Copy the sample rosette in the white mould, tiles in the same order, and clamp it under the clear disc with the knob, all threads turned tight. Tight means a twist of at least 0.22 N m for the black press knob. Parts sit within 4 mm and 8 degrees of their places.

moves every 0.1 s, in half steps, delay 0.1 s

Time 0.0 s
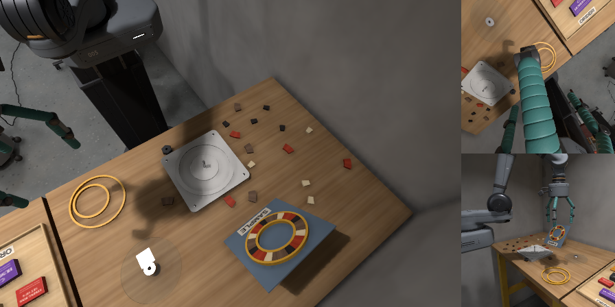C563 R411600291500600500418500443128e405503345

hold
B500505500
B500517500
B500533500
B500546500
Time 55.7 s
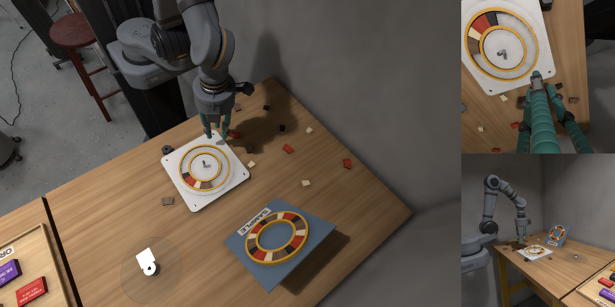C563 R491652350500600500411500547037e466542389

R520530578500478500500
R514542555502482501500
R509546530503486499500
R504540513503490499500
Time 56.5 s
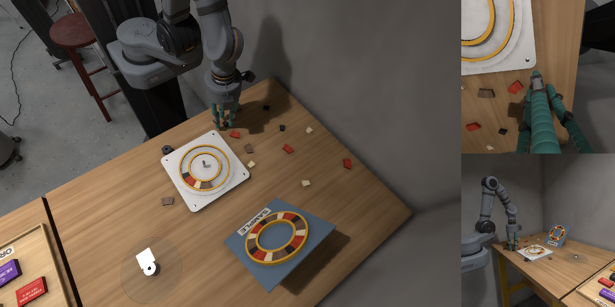C563 R495664363500600500405500530037e473543390

hold
hold
R500508500
R499516497500502500500e516506495
R499518497
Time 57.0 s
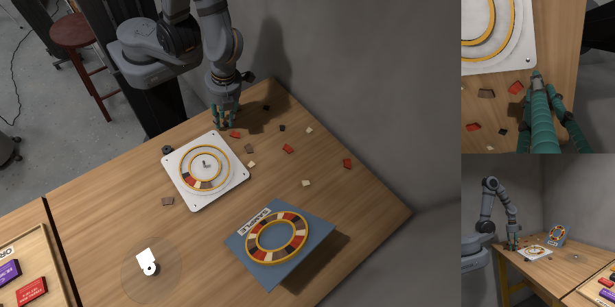C563 R495665363500600500405500530037e474543389

R502514501
R500508500
hold
R500500500
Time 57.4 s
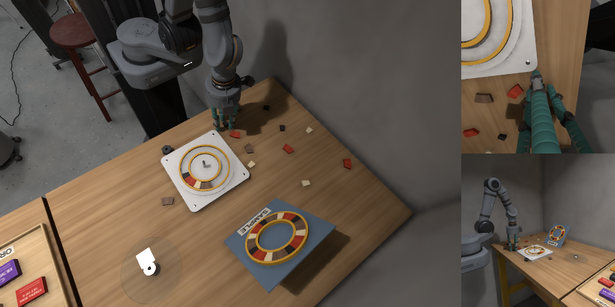C563 R495668363500600500405500531037e476544388

R500500500498500499487
Re504500509
hold
hold
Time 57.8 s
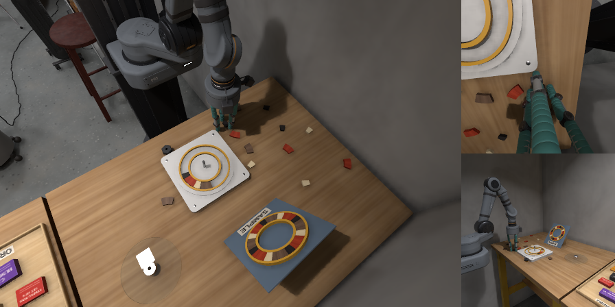C563 R495668363500600500405501531028e476544389

hold
hold
R502500501500500500495
hold
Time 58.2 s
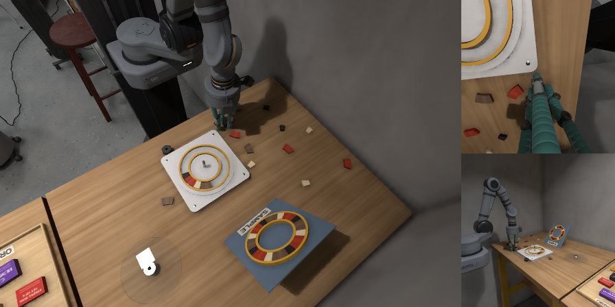C563 R495668363500600500405500531027e476544389

R500500500
hold
hold
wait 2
R500486500
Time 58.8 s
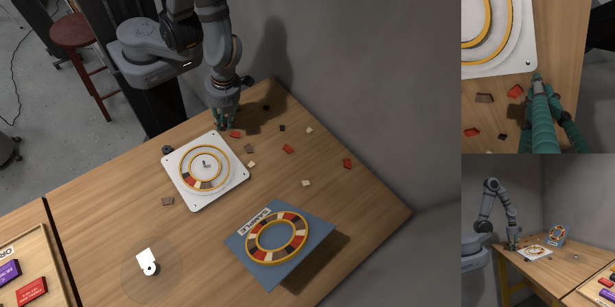C563 R495668363500600500405500531027e476544389

R499470497e487494529
R498450487502502501500e485494537
R496438473504504502500e482494527
R493440444503506504500
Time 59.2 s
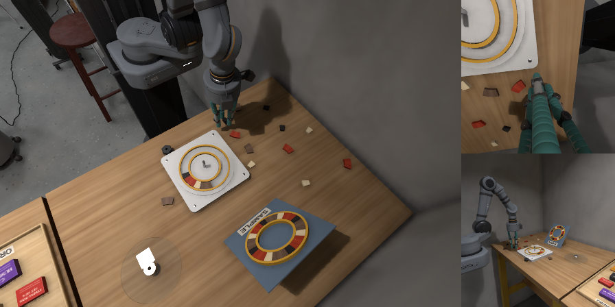C563 R494658360500600501405500532027e472543396

R486452418504506505500
R485470404505508503500
R485484395504508502500
R484494392503506504500
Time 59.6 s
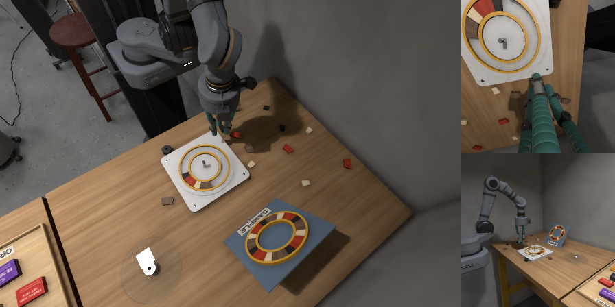C563 R491650341498600504407497537027e472544383

R483500394503508504500
R484502397502508501500
R486504400502506501500
R489516413501506503500
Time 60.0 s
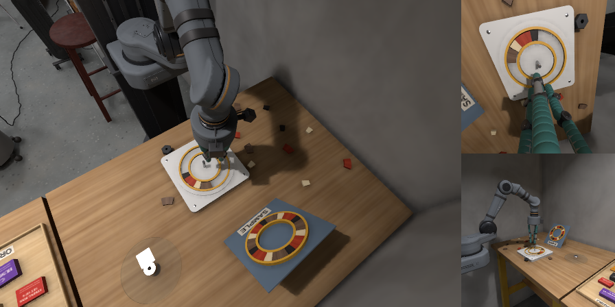C563 R488650318496600508410493542027e472551362

R489528429499506502500
R494536454
R495540475498504499500
R497532492
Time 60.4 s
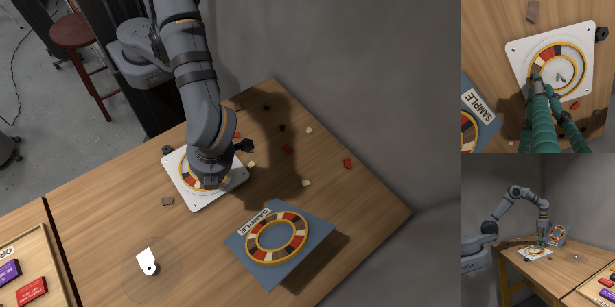C563 R486658307495600508411492545027e473558351

R501522498500502500500
R502510501
hold
hold
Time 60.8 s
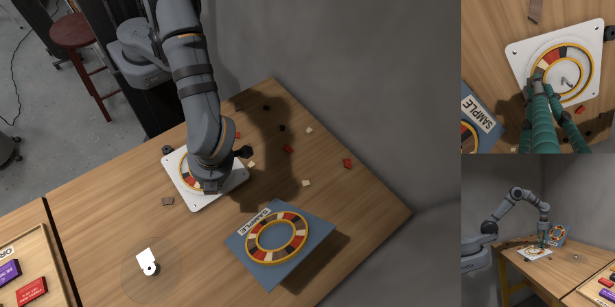C563 R487660307495600508412492546027e473559350

R500504500500498500500
R502510501500496500500
R502510501
R502506501
R501502498
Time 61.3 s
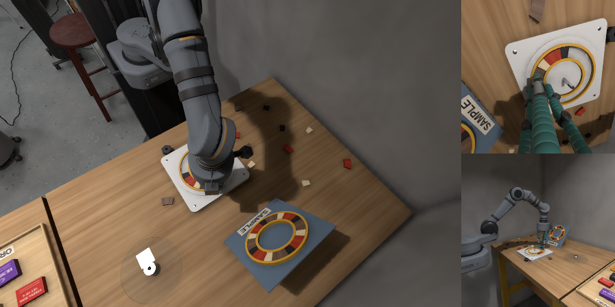C563 R487662307495600508411492544027e474560349

R502502496498502499500
R499502497495504497500
R496502500491506495500
R493500501489510494500
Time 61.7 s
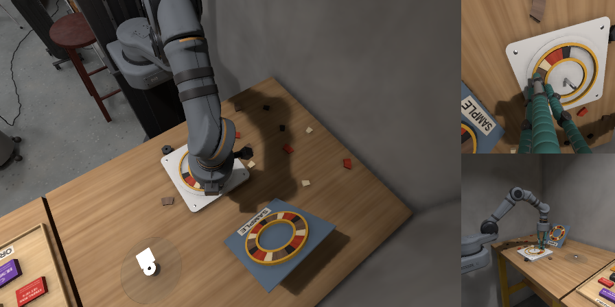C563 R487663306497600506412494547027e473559351

R493502501491510495500
R496502500496506498500
R498500499
hold
